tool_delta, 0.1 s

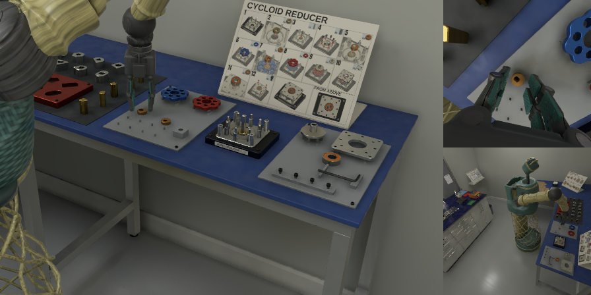R -195 685 1431, 0 100 0, 100 0 5, 38. Base. Camera 722, 2 50 87, 100 -5 0

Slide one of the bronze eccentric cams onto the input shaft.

R500501503500500500500
